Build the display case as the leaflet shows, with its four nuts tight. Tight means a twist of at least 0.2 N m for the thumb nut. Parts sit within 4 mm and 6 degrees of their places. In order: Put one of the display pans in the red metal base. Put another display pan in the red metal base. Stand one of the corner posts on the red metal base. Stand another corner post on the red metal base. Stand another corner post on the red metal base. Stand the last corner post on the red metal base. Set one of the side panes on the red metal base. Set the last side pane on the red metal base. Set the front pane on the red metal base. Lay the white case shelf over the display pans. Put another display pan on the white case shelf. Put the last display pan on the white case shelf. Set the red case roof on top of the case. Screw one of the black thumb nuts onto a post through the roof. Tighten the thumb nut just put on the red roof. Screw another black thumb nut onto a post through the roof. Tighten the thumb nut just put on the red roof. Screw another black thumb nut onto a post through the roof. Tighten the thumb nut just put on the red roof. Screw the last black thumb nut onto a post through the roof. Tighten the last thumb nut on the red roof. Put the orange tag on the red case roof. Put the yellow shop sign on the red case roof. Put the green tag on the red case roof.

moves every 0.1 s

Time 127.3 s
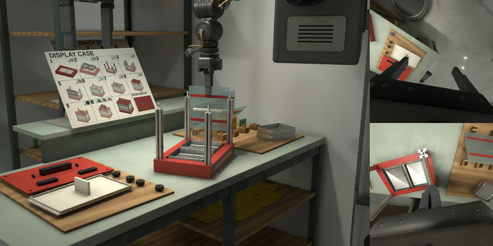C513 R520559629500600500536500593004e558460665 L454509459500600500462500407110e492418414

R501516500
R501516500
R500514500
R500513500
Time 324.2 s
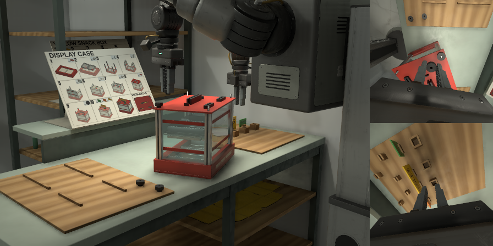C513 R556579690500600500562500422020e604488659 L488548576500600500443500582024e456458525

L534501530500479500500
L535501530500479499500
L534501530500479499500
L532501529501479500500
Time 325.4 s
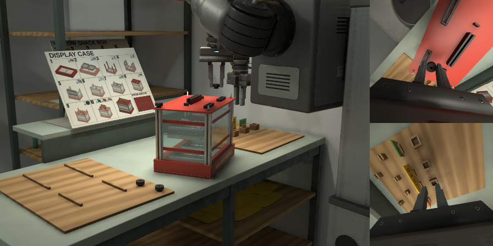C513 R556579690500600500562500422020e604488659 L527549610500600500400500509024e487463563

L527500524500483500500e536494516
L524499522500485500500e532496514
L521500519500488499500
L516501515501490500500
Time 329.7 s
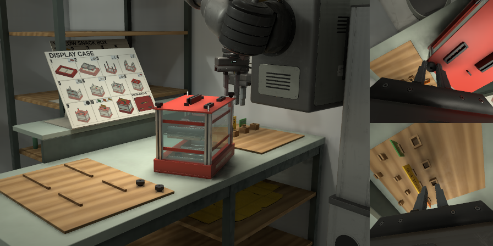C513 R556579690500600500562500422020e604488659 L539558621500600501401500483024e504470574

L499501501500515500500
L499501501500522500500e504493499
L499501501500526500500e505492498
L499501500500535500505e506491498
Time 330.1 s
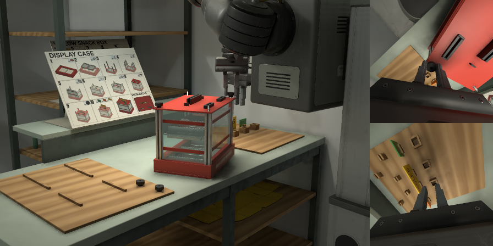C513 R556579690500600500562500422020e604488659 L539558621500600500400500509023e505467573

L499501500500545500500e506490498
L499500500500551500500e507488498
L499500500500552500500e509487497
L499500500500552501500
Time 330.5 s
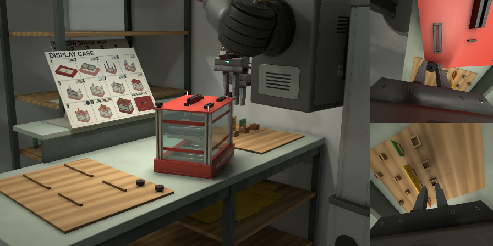C513 R556579690500600500562500422020e604488659 L539558621501600500427501568023e508463572

L499500501501552501500
L499500501501552500500e504495499
L499500500500550500500e503496499
L499500500500541500500e500500500
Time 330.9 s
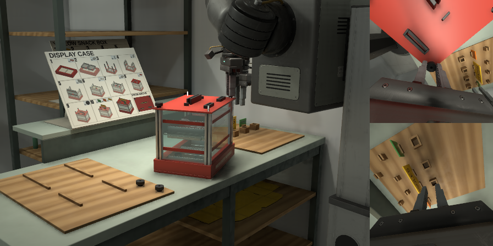C513 R556579690500600500562500422020e604488659 L539558621501600500488500599023e510460571

L499500500501531500500e499501500
L499500500501517500500e499501500
Le501500501
hold
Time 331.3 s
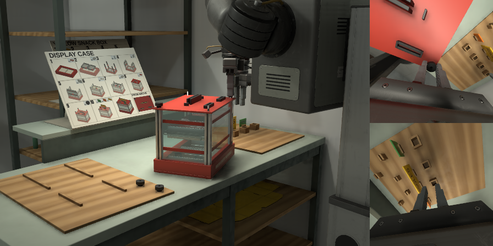C513 R556579690500600500562500422020e604488659 L539558621501600500517500599023e510460571

L499500500500500501500
hold
hold
L500500500500511500500
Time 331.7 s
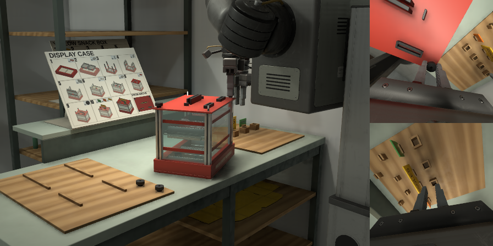C513 R556579690500600500562500422020e604488659 L539558621500600500517500599023e510460571

L500500500500524500500e499502501
L500500500501539500500e499501501
L500501500501549500500e499501501
L500501500500555500500e500501501
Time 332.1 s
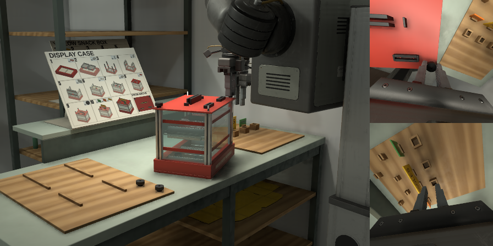C513 R556579690500600500562500422020e604488659 L538558622500600500560500580023e510460571

L500501500500557500500e501500501
L500501500500557500500e501500500
L500500500500556500500e501500500
L500500501500547500500e500501500
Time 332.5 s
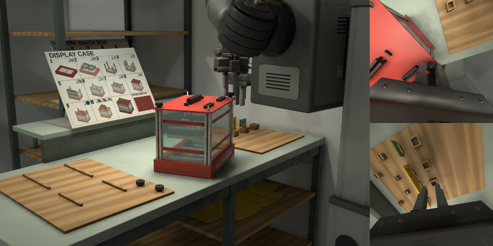C513 R556579690500600500562500422020e604488659 L539558622500600500599500516023e510460571

L500500501500535500500e502499500
L500500501501520501500
hold
hold
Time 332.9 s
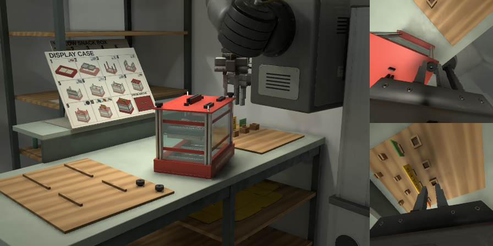C513 R556579690500600500562500422020e604488659 L539558622500600500599500483023e511460571

L500500500500500500500
hold
L500500500500506500500e498502501
L500500500500515500500e497504501
L500500500500529500500e499501500
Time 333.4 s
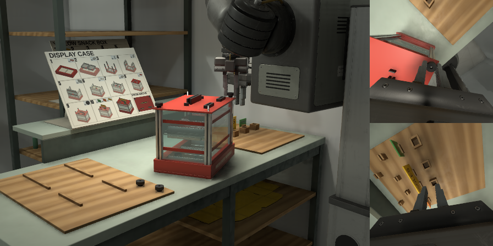C513 R556579690500600500562500422020e604488659 L539558622500600500597500474023e510460571

L500501500500543500500e500500500
L500500500500551500500e501499500
L500500499500555500500e501499500
L500500500500555501500e501500500
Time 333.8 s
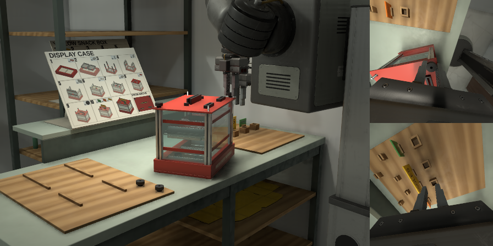C513 R556579690500600500562500422020e604488659 L539558622500600500562500422023e510460571

L500500500500556501500e501501501
L500500500500555501500e501500500
L499500500500555500500e499500500
L499500500500555500500e501497499
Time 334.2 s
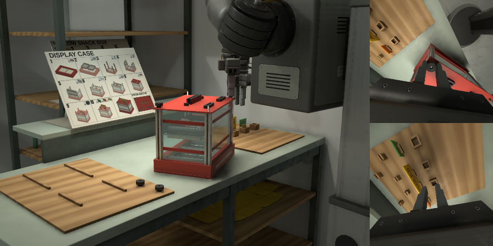C513 R556579690500600500562500422020e604488659 L539558622500600500491500400023e510460571

L499500500500555500500
L499500499500549500500
L499500499500540501500
L499500500500526500515
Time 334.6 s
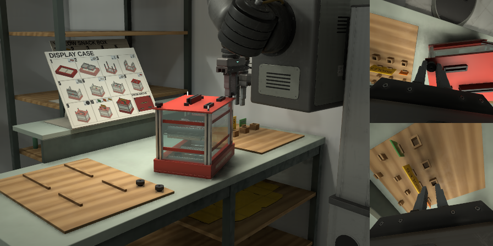C513 R556579690500600500562500422020e604488659 L539558622500600500431500428023e513457571

L499500500500512500511
hold
hold
hold
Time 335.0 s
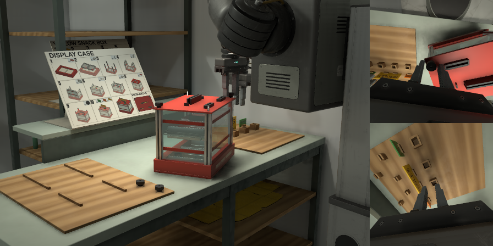C513 R556579690500600500562500422020e604488659 L538558622500600500424500435034e513457570

hold
hold
hold
L500496500500493500500
L500493499500484500500
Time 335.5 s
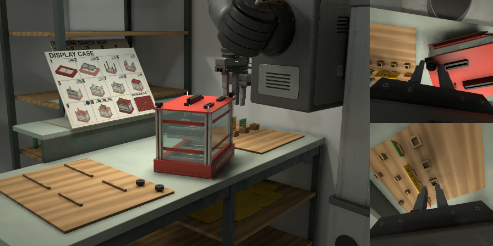C513 R556579690500600500562500422020e604488659 L538558622500600500428500431034e513456570

L500494499500477500500
L500498499500472500500
L500500500500462500500
L500500501500451500500
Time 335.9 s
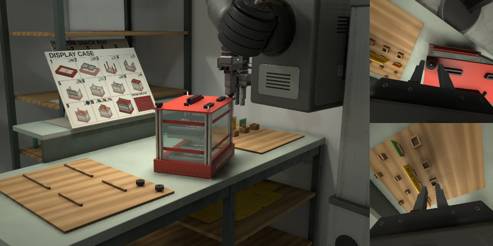C513 R556579690500600500562500422020e604488659 L538557622500600500465500406034e511458570

L500500500500444500500
L500500500500442500500
L500500499500443500500
L500500500500443500500
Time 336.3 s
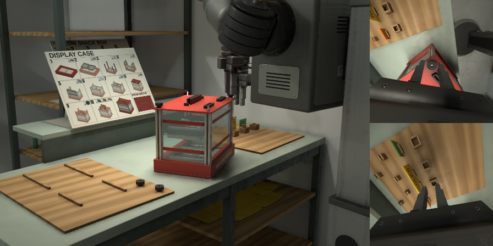C513 R556579690500600500562500422020e604488659 L538557622500600500541500409034e507463572

L500499500500442500500
L500500500500443500500
L500500500500443500500
L499500499500443500500e498506501
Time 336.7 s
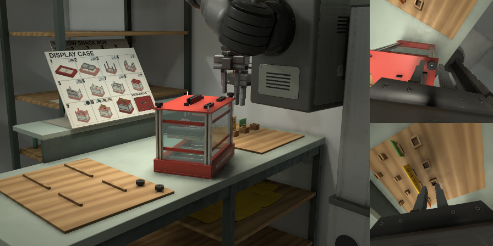C513 R556579690500600500562500422020e604488659 L538557622500600500593500464034e504469573

L500500499500443500500e500501500
L500500499500443500500e502498500
L501500500500443500500e500501501
L500500500500443500500e501500501
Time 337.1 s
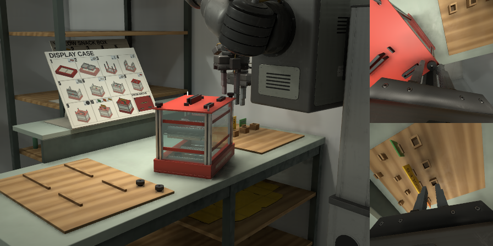C513 R556579690500600500562500422020e604488659 L538557622500600500592500540034e504469573

L500499501500443500500e501499500
L500499500500443500500e501500500
L500500500500443500500e501499500
L501500500500442500500e500501500
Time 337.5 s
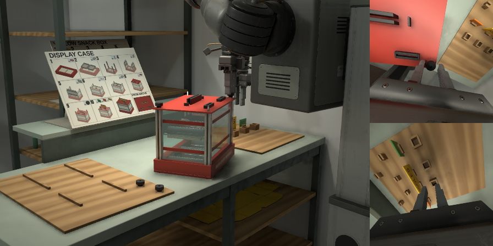C513 R556579690500600500562500422020e604488659 L538556622500600500537500593034e504469573

L500500500500442500500e500500500
L500500500500443500500e499501500
L499500499500443500500e500499499
L500500499500442500500e499501500
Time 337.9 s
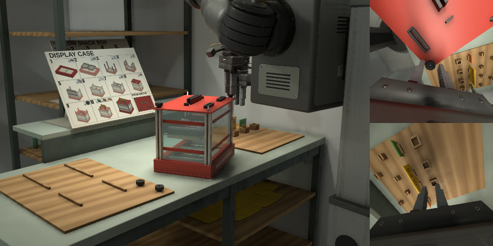C513 R556579690500600500562500422020e604488659 L538557622500600500460500592034e504469573

L500500499500442500500e499501500
L500500500500443499500e500499500
L500501500500444499500e500500500
L500499500500445500500e500500500
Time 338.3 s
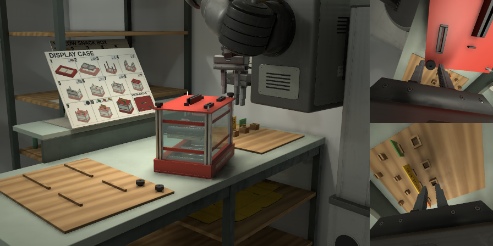C513 R556579690500600500562500422020e604488659 L538557622500600500411500546034e504469573

L501499499500453500500e500499500
L500500499500463500500e499501500
L500503499500473500500
L499506499500479500500
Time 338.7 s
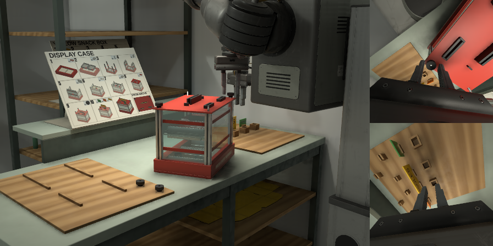C513 R556579690500600500562500422020e604488659 L539557622500600500400500490034e504470574

L499505499500487500500
hold
hold
hold
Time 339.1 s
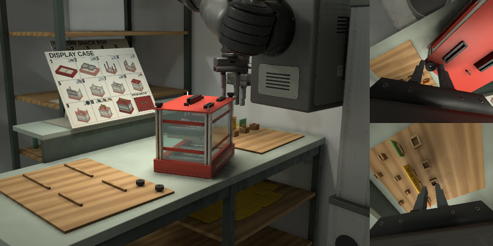C513 R556579690500600500562500422020e604488659 L538558621500600500402500482034e503472574

hold
L500500500500500500466
hold
hold
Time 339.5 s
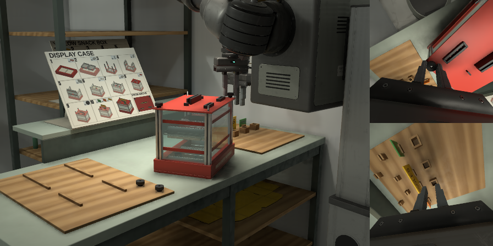C513 R556579690500600500562500422020e604488659 L538558622500600500402500482024e503472574

hold
L500500500500502500500
L500501500500508500500
L500501500500516500500
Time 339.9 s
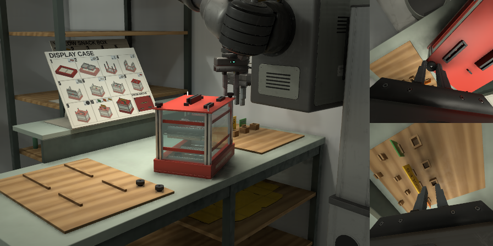C513 R556579690500600500562500422020e604488659 L538558622500600500401500489024e503472574

L500501500500523500500
L501501500500529500500
L501501500500539500500e506490498
L501501500500551500500e508486497
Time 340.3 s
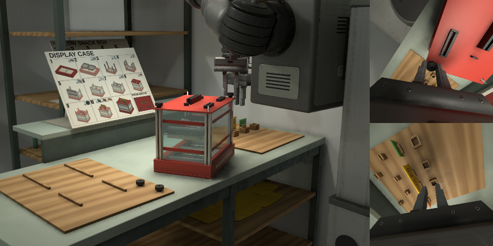C513 R556579690500600500562500422020e604488659 L539558622500600500406500533024e504469573

L500501500500558500500e508485497
L499501500500559500500e508486497
L499501501500559500500e509487497
L499501501500558500500e511487497
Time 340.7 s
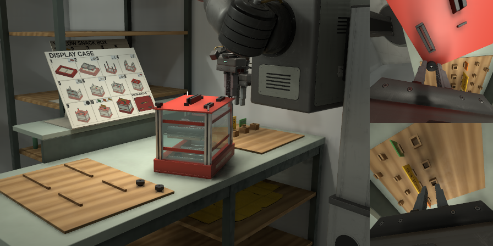C513 R556579690500600500562500422020e604488659 L539558622501600500459500591024e508463572

L500501501500558501500e510489498
L500501501500559501500e506494499
L499501501501558500500e502498500
L499501500500559500500e500499499
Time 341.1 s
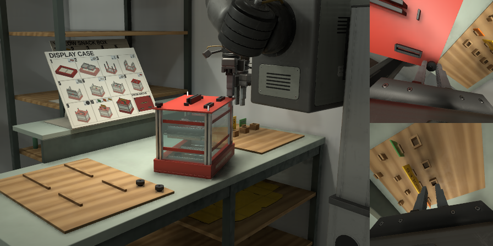C513 R556579690500600500562500422020e604488659 L539558622500600500537500593024e510460571

L500501500500558500500e499501500
L500501501500558500500e499502501
L500501501500559500500e500500500
L500501500501559500500e500499500
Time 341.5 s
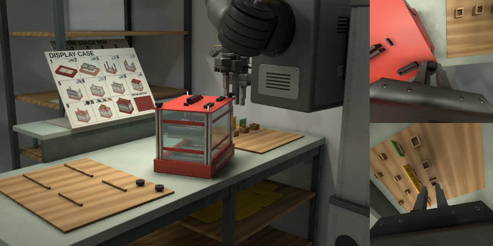C513 R556579690500600500562500422020e604488659 L539558622500600500592500539024e510460572

L500500500501559500500e500499499
L500500500500559500500e500500500
L500500500500558500500e500501500
L500500500500559500500e499502501
